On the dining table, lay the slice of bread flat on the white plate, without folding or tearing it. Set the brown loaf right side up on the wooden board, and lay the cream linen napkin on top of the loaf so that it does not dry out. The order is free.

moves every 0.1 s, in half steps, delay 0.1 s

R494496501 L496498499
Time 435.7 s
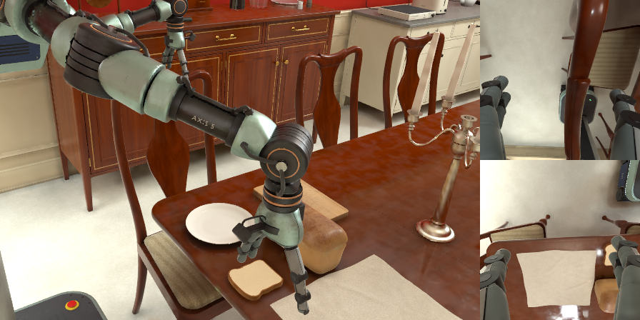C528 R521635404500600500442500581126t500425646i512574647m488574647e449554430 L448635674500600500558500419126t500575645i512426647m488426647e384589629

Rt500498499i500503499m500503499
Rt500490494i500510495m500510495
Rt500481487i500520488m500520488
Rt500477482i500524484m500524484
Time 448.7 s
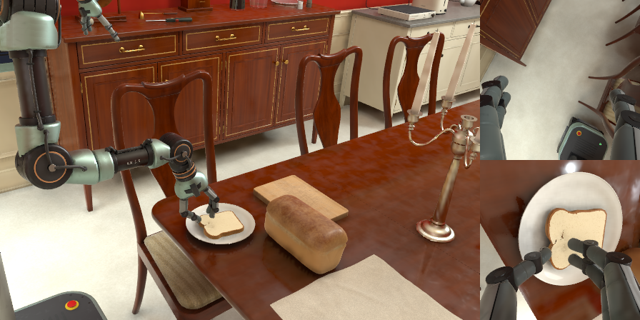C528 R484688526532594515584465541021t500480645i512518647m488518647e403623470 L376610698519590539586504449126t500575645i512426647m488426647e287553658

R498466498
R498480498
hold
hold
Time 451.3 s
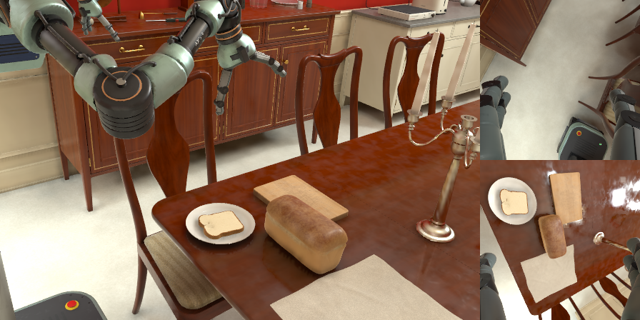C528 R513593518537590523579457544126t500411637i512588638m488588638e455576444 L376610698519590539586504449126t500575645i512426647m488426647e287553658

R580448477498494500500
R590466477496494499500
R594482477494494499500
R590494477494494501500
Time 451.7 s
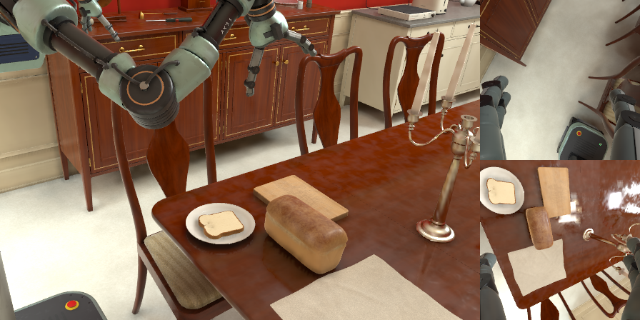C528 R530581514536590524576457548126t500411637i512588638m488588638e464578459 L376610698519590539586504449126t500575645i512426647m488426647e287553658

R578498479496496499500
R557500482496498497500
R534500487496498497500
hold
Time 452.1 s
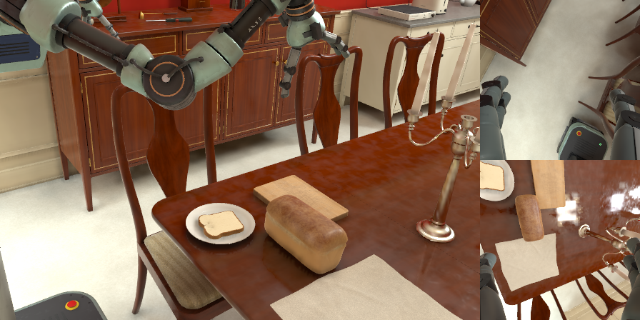C528 R547580510534591523575459552126t500411637i512588638m488588638e470576473 L377611698519590539586504449126t500575645i512426647m488426647e287553658

hold
hold
R498500498
R498506498e501508506 L496504499e500514500
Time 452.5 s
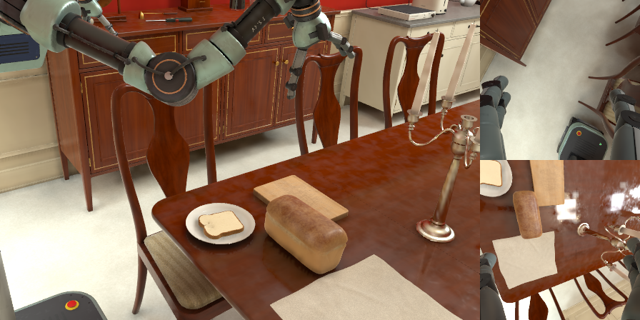C528 R549580510534591522574459553126t500411637i512588638m488588638e471575474 L377610698519590539586504449126t500575645i512426647m488426647e287553658

R498514498e501516506 L496512499e500522500
R498522500e501524506 L494520497e500528500
R498526500e501528506 L494526497e500530500
R498534498e501536504 L496536497e500538500
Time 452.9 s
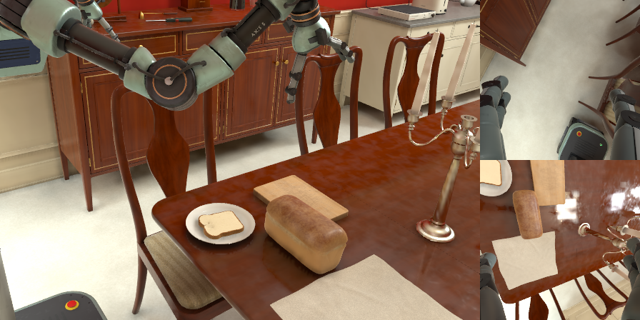C528 R549583510534591522574459553126t500411637i512588638m488588638e471578474 L376613698519590539586504449126t500575645i512426647m488426647e287556658

R498542498e501542504 L496542497e500550500
R498546498e500544502 L496546499e500560498
R496550497e498546500 L494550499e501568496
R496544497e500542502 L494542497e500554498
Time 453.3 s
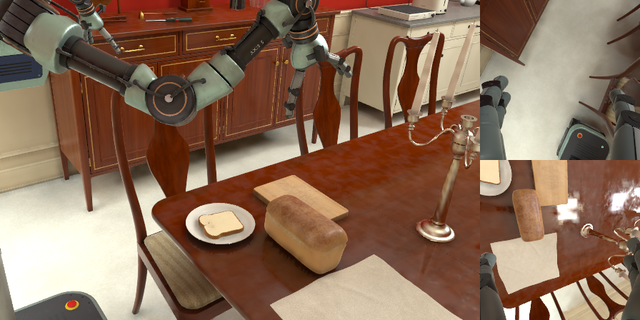C528 R550593510534591522574459553126t500411637i512588638m488588638e470588474 L377623698519590539586504449126t500575645i512426647m488426647e287566658

R496542497e501542504 L494540497e500550498
R498538500e501540506 L496540497e500546500
R498538500e501540506 L496540499e500546500
R498540498e501542504 L496540499e500546500
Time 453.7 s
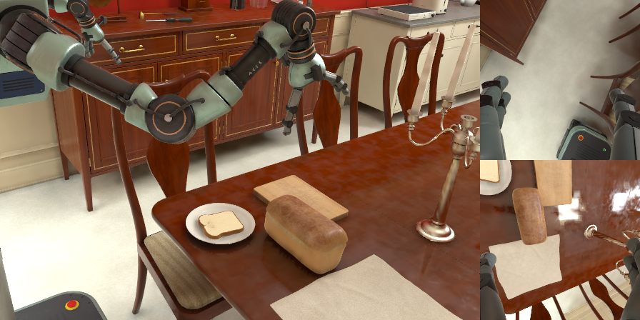C528 R549603510534591522574459553126t500411637i512588638m488588638e470597474 L376633698519590539586504449126t500575645i512426647m488426647e287577657

R498540498e501542504 L496540497e500546500
R498542498e501544504 L494540497e500548500
R496544499e501544504 L494542497e500550500
R496540499e501542504 L496540497e500546500
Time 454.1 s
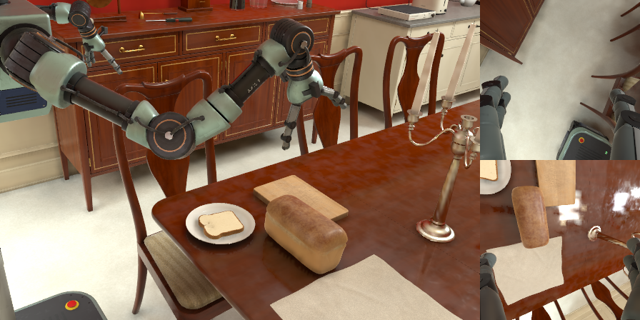C528 R550612510534591522574459553126t500411637i512588638m488588638e470607474 L376643698519590539586504449126t500575645i512426647m488426647e287587657

R498540498e501542504 L496540497e500548500
R498538498e501540504 L496538499e500542500
R498540498e501542504 L496540499e500546500
R498542498e501544504 L496542497e500550498
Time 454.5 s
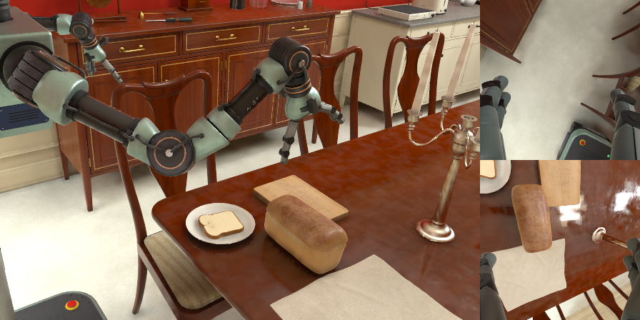C528 R549621510534591522574459553126t500411637i512588638m488588638e470616474 L376651698519590539586504449126t500575645i512426647m488426647e287596657

R498544500e501544504 L496544497e500550498
R498540500e501542504 L496540499e500544500
R498540498e501542504 L496540499e500544500
R498540498e501542504 L496540497e500544500
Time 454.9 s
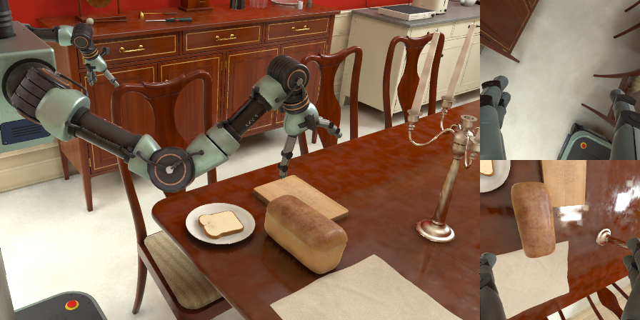C528 R550631510534591522574459553126t500411637i512588638m488588638e470626474 L376662698519590539586504449126t500575645i512426647m488426647e287606657

R498540498e501542504 L496540497e500544500
R496542499e499544504 L496542497e500548500
R496542499e501544504 L496540499e500546500
R498542498e501542504 L496540499e500548500
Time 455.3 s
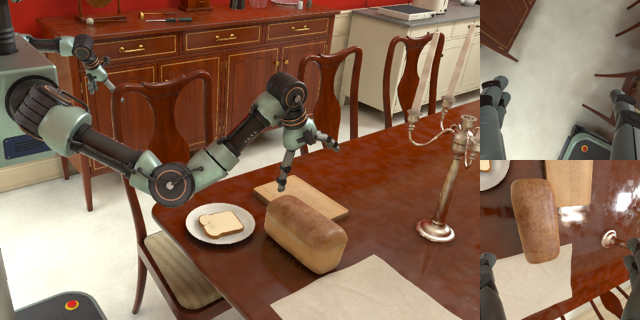C528 R549641510534591522574459553126t500411637i512588638m488588638e470635474 L376671698519590539586504449126t500575645i512426647m488426647e287616657

R498542498e501542504 L496540499e500546500
R498542498e501544504 L496542497e500548500
R498542500e501544504 L496544497e500548500
R498540500e501542504 L496540497e500544500
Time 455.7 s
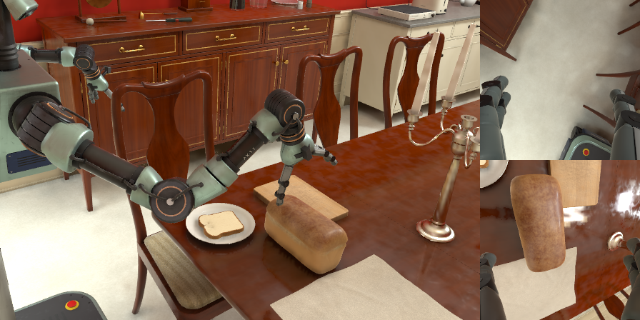C528 R549651510534591522574459553126t500411637i512588638m488588638e470645474 L376681698519590539586504449126t500575645i512426647m488426647e287625657

R498536500e501540504 L496536499e500536500
R498530498e503536507 L496530499e500526502
R498522498e505530507 L496522499e500518502
R498516498e503520507 L496514497e500516500
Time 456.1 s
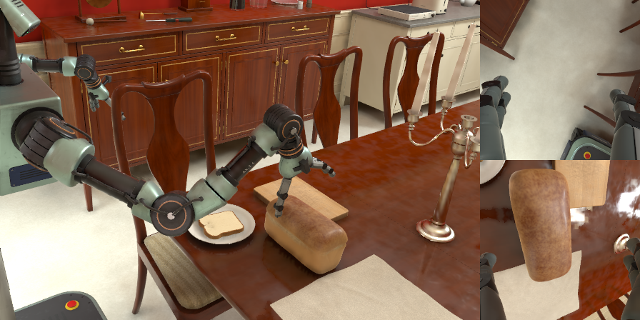C528 R549659510534591522574459553126t500411637i512588638m488588638e471654474 L376689698519590539586504449126t500575645i512426647m488426647e287633658

R498508500 L496506497
hold
hold
hold
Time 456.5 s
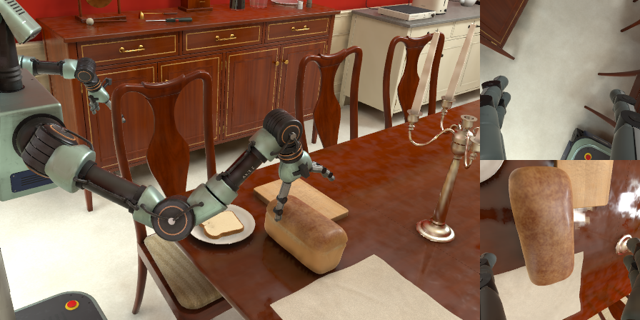C528 R549661510534591522574459553126t500411637i512588638m488588638e471657475 L376691698519590539586504449126t500575645i512426647m488426647e288633658

R504522501495500503500
R510548501493500507500
R512564504491500509500
R514572504491502509500 Le500514500
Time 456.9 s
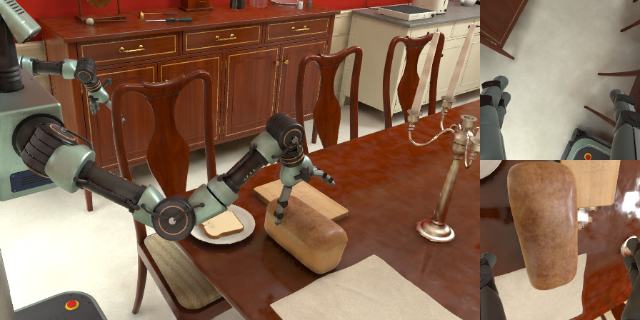C528 R550666510532593520575463554126t500411637i512588638m488588638e471658477 L376692698519590539586504449126t500575645i512426647m488426647e287633658

R511572506493502505500
R507564505
R506552501
R504542501
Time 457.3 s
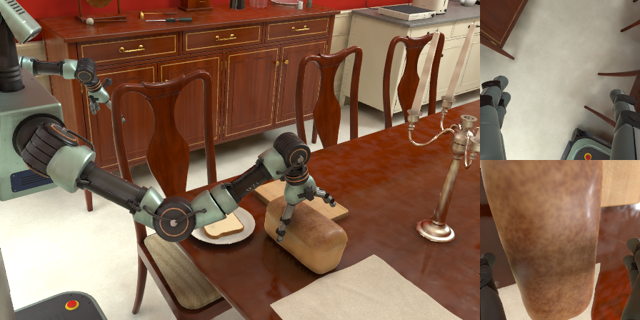C528 R553682511528595515577469555126t500411637i512588638m488588638e469662481 L376692698519590539586504449126t500575645i512426647m488426647e288633658

R502524502 Le500514500
hold
hold
R498498498
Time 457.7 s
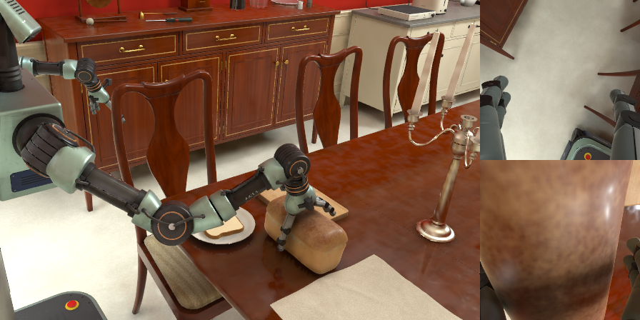C528 R554688512528595515577469555126t500411637i512588638m488588638e468664481 L376692698519590539586504449126t500575645i512426647m488426647e287634658

hold
hold
Rt500507504i500497503m500496503
Rt500508505i500496503m500495503
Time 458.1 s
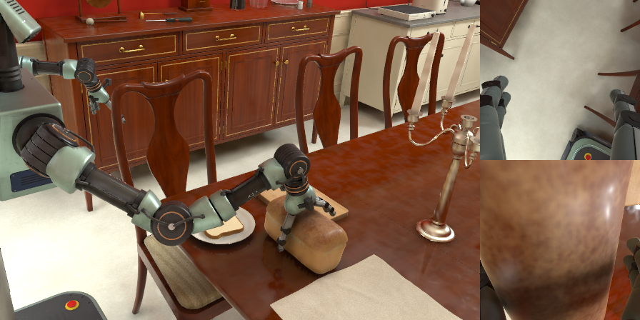C528 R554688511528595515577469555126t500411637i512588638m488588638e468665481 L376692698519590539586504449126t500575645i512426647m488426647e287634658

Ri500495503m500495503
Rt500499499i500494504m500495503
Rt500497498i500495504
Ri500495503m500497502
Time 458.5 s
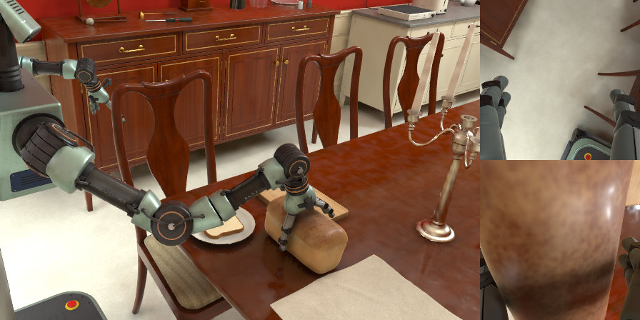C528 R554688511528595515577469555126t500417641i512583641m488583641e468664480 L376692698519590539586504449126t500575645i512426647m488426647e287634658

Ri500493503m500497502
Ri500492503m500497502
Ri500495502m500497502
Ri500497501m500496502
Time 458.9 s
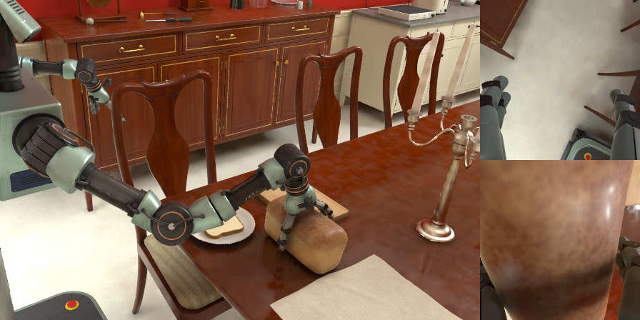C528 R554688511528595515577469555126t500414639i512575645m488579644e468664481 L376692698519590539586504449126t500575645i512426647m488426647e287634658

Ri500494501m500496503
Rm500496502
Ri500495500m500495501
Ri500496500m500494501
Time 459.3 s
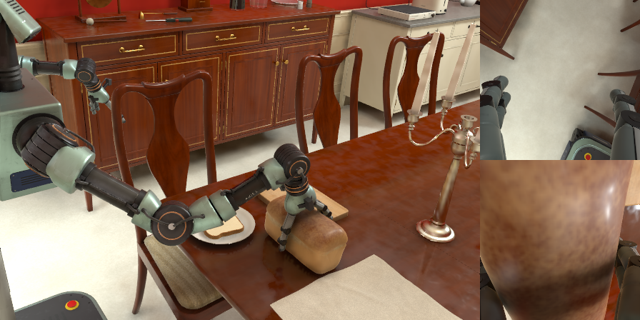C528 R554688511528595515577469555126t500414639i512569647m488575646e468664481 L376692698519590539586504449126t500575645i512426647m488426647e287634658

Ri500496500m500495500
Ri500496500m500496500
Ri500496500m500496500
Ri500496500m500496500
Ri500496500m500496500
Ri500496500m500497500
Ri500496500m500497500
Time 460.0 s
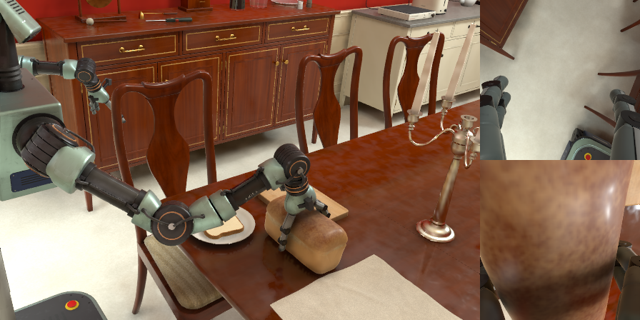C528 R554688511528595515577469555126t500414639i512560647m488564647e468665481 L376692698519590539586504449126t500575645i512426647m488426647e287634658

Ri500496500m500497500
Ri500496500m500497500
Ri500496500m500497500
Ri500496500m500497500
Ri500501500m500497500
Ri500501500m500496500
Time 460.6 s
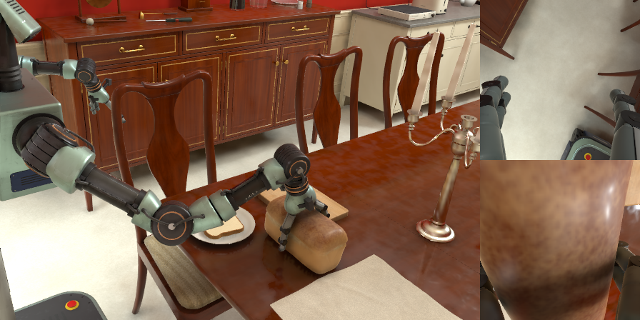C528 R554688511528595515577469555125t500414639i512554647m488558647e468664481 L376692698519590539586504449126t500575645i512426647m488426647e287634658

hold
Rm500496500
Rt500504503m500501500
Rt500518508i500497500m500498500
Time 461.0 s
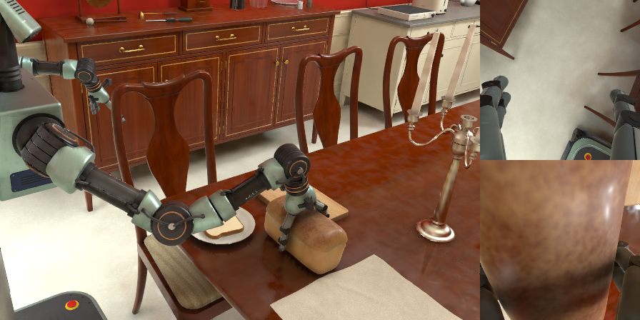C528 R554688511528595515577469555123t500414639i512555647m488555647e468664481 L376692698519590539586504449126t500575645i512426647m488426647e287634658

Rt500521508i500494500m500495500
Rt500519506i500493501m500493501
Rt500509503i500492501m500491501
Rt500508501i500491500m500489500
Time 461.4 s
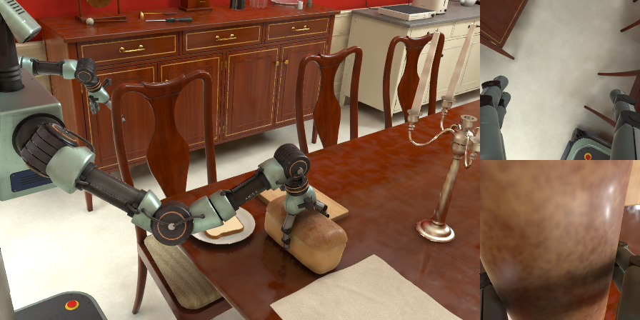C528 R554688511528595515577469555107t500430646i512553647m488555647e468664481 L376692698519590539586504449126t500575645i512426647m488426647e287634658

Ri500491500m500490500
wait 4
Rt500511501i500489500m500488500
hold
hold
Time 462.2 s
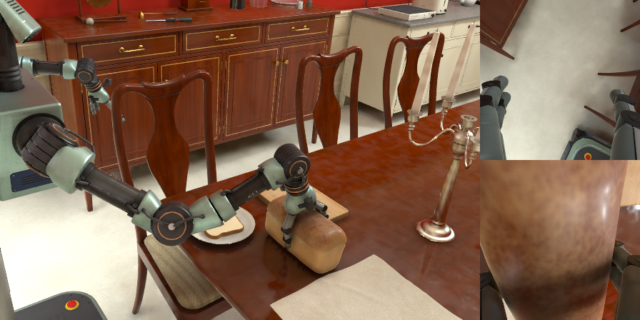C528 R554688512528595515577468555097t500434646i512548647m488550647e468665480 L376692698519590539586504449126t500575645i512426647m488426647e287634658

hold
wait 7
R498496500
R498492500
R498488500
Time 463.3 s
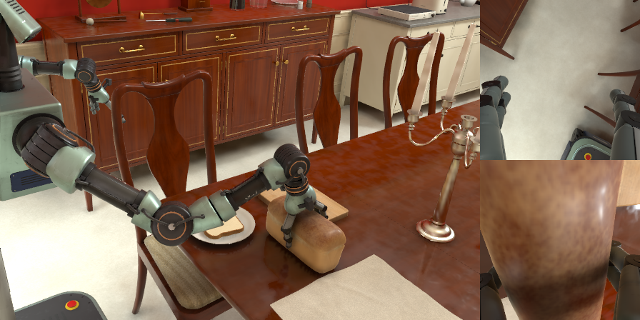C528 R554688512528595515577468555092t500436646i512545647m488547647e468665480 L376692698519590539586504449126t500575645i512426647m488426647e287633658

R498480500
R498462500t500513500i500489499m500488499
R498446502
R498440516
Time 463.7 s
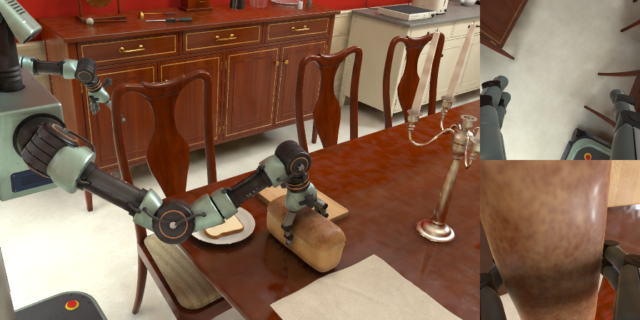C528 R554685512528595515577469555089t500437645i512543647m488545647e469663481 L377692698519590539586504449126t500575645i512426647m488426647e288633658

R499442534
R499462559
R501484577
R502494583
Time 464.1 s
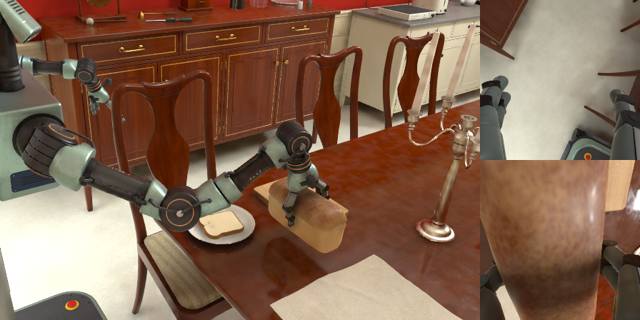C528 R555675519528595515577469555087t500438644i512541647m488543647e472658489 L376692698519590539586504449126t500575645i512426647m488426647e287633658

R504494585500500500500
R502494585
R500494583500500500500t500512502i500494500m500493500
R502494585
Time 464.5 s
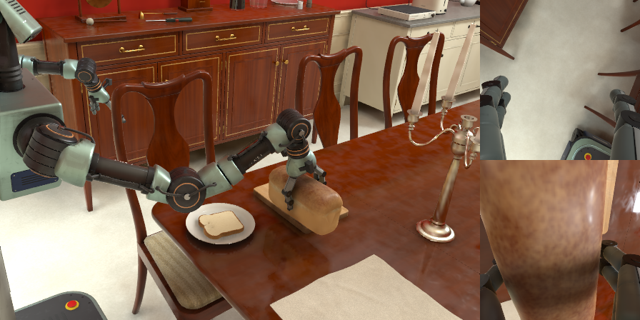C528 R556675538527595515577469555086t500438644i512540647m488542647e472655505 L377692698519590539586504449126t500575645i512426647m488426647e288633658

R502494583500500500500
R502494579
R501496575
R500494557
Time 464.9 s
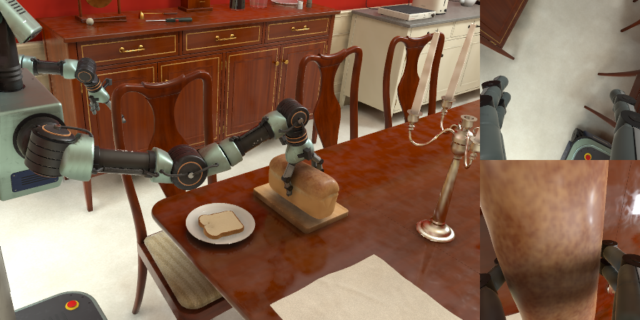C528 R557675557527595514577470556085t500439645i512541647m488543647e472646519 L377692698519590539586504449126t500575645i512426647m488426647e287633658

R498494538
R497492518500500500500
hold
hold
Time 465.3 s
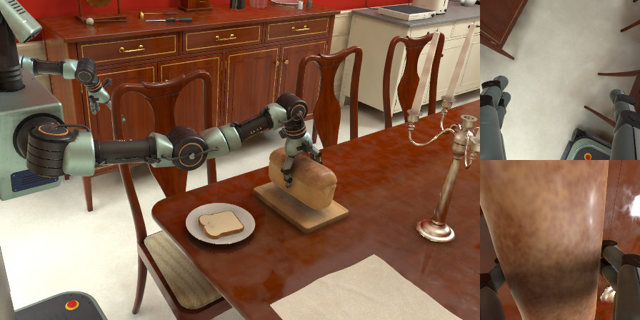C528 R557675567527595514577470556085t500440645i512541647m488543647e471637525 L377692698519590539586504449126t500575645i512426647m488426647e288633658

hold
hold
hold
hold
R495494495
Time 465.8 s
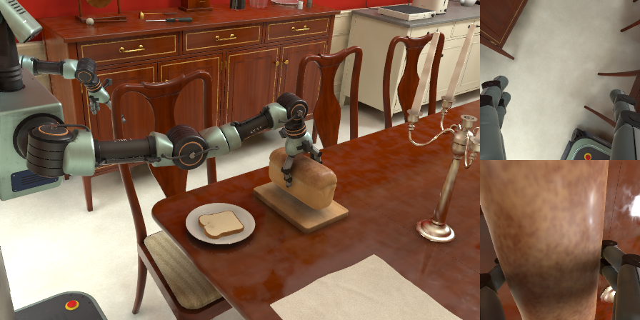C528 R557675567527595514577470556085t500440645i512541647m488543647e471637525 L377692698519590539586504449126t500575645i512426647m488426647e287633658

hold
hold
hold
R496504497
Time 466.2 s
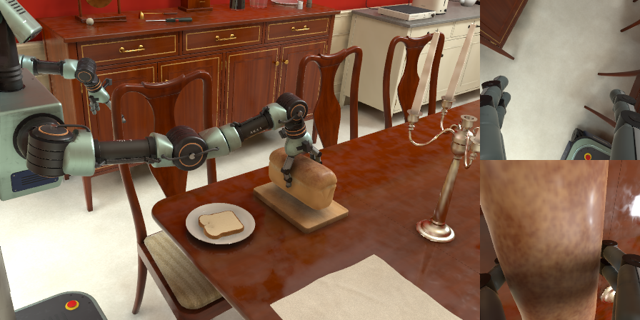C528 R557675566527595514577470556085t500440645i512541647m488543647e471637525 L377692698519590539586504449126t500575645i512426647m488426647e287633658

R496514497
R497518495
R497514495
R494506497
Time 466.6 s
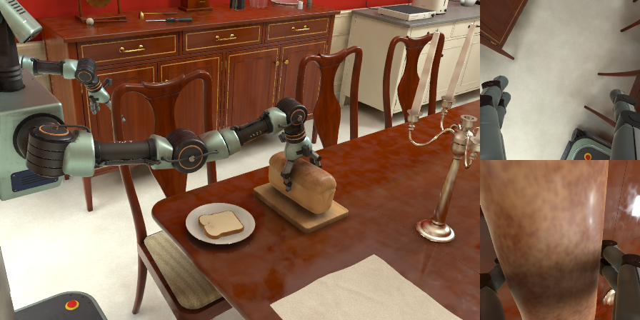C528 R557679566527595514577470556085t500440645i512541647m488543647e471639525 L377692698519590539586504449126t500575645i512426647m488426647e287633658

R494498497
hold
hold
R496496497
R496500497
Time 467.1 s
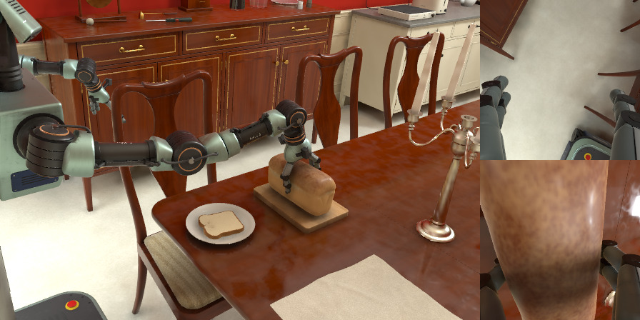C528 R557681566527595514577470556085t500440645i512541647m488543647e471641524 L377692698519590539586504449126t500575645i512426647m488426647e287633658

hold
hold
hold
R496498497
R496500497
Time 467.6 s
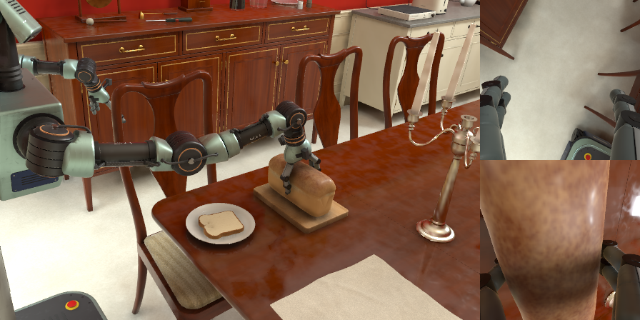C528 R557681566527595514577470556085t500440645i512541647m488543647e470641524 L377692698519590539586504449126t500575645i512426647m488426647e288633658

R496500497
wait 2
R496502497t500505501i500496500m500496500
Rt500499500i500499500m500499500
Rt500498500i500502500m500502500
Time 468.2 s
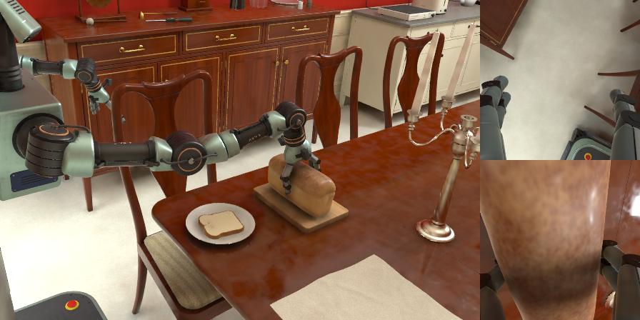C528 R557682566527595514577470556085t500440645i512542647m488543647e470641524 L376692698519590539586504449126t500575645i512426647m488426647e287633658

Rt500497500i500503500m500503500
Rt500497500i500504500m500504500
Rt500496500i500512500m500511500
Rt500490500i500522499m500520499
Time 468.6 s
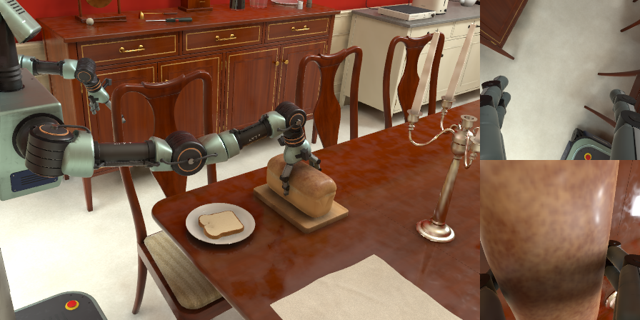C528 R557682566527595514577470556093t500435645i512545647m488547647e470641524 L376692698519590539586504449126t500575645i512426647m488426647e287633658

Rt500485498i500527498m500526498
Rt500483495i500523496m500522496
Rt500487494i500518494m500518494
Rt500495497
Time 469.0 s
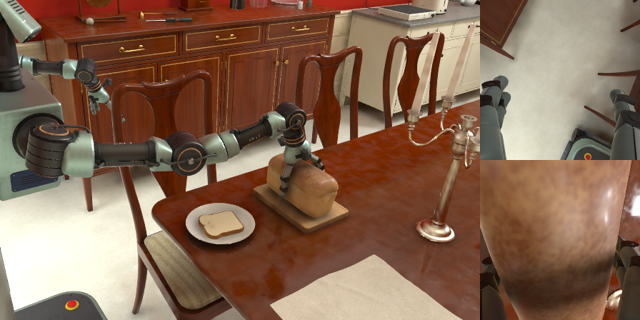C528 R557682566527595514577470556126t500418642i512575645m488575645e470641524 L376692698519590539586504449126t500575645i512426647m488426647e287633658

Rm500506497
Rm500502499
Rt500501501
hold
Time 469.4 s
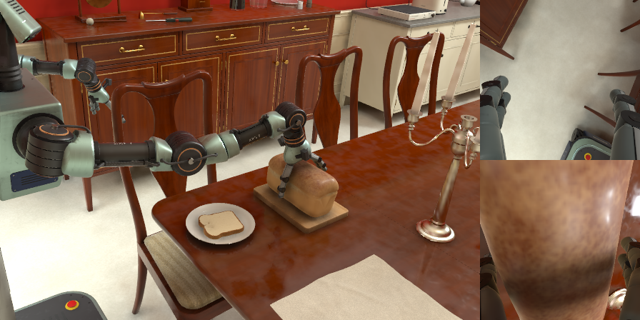C528 R557682566527595514577470556126t500415640i512583642m488583641e470641524 L376692698519590539586504449126t500575645i512426647m488426647e287633658

Rt500501500
R497488495
R495470495
R491452493
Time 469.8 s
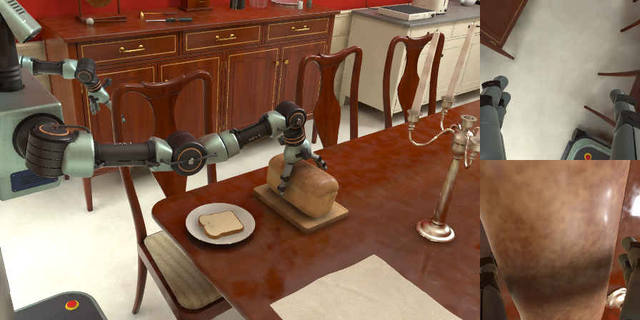C528 R557681566527595514577470556126t500416640i512583641m488583641e470641524 L376692698519590539586504449126t500575645i512426647m488426647e287633658

R489440492
R489432492
R489432492
R489442494
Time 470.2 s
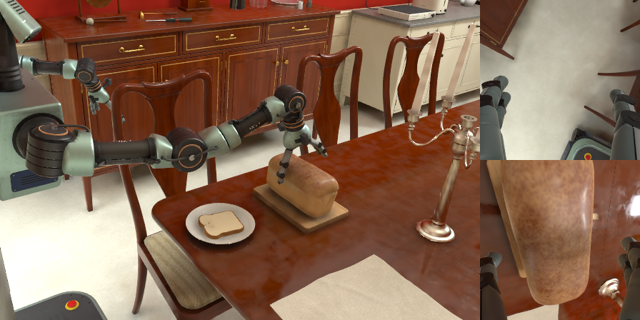C528 R555667565527595514577470556126t500416640i512583641m488583641e471638524 L376692698519590539586504449126t500575645i512426647m488426647e287633658

R493454495
R494470497
hold
hold
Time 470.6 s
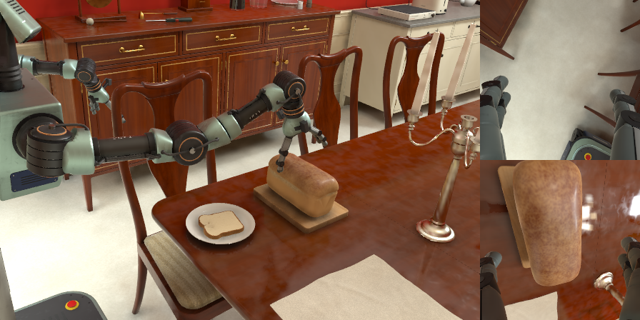C528 R554659565527595514577470556126t500416640i512583641m488583641e471634525 L376692698519590539586504449126t500575645i512426647m488426647e287633658

hold
hold
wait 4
R502500476498500500500
R505502450494500501500
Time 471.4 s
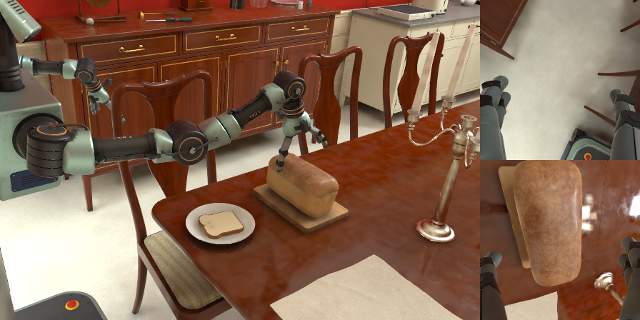C528 R554659564527595514577470556126t500416640i512583641m488583641e471634525 L376692698519590539586504449126t500575645i512426647m488426647e287633658

R511504427490502501500
R511504413488502500500
R512504403488500502500
R513504399488500502500
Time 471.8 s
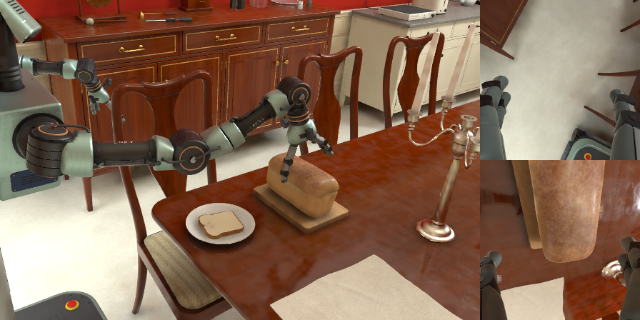C528 R556660548527596506578475557126t500416640i512583641m488583641e473637519 L376692698519590539586504449126t500575645i512426647m488426647e288633658

R513506399486502500500
R513512399486502502500
R512516403488502502500
R513522401486502502500
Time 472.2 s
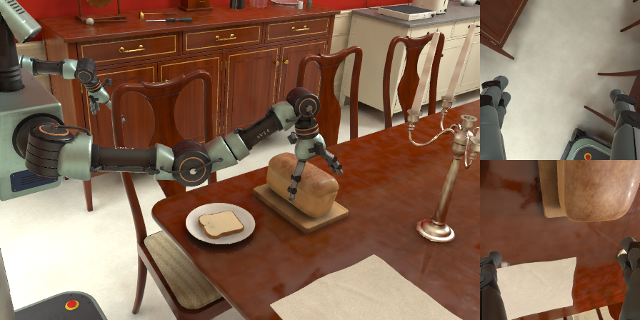C528 R560662526525597497579482559126t500416640i512583641m488583641e476640510 L376692698519590539586504449126t500575645i512426647m488426647e287633658

R512528405486502500500
R512534407488502500500
R509540408488500502500
R511540411488500502500
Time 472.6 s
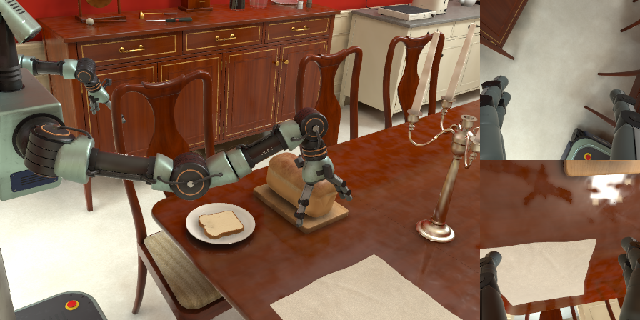C528 R563670505524596487580488559126t500416640i512583641m488583641e476643500 L376692698519590539586504449126t500575645i512426647m488426647e287633658

R511542413488502500500
R511544413488502500500
R510542419488500500500
R509536426490500501500
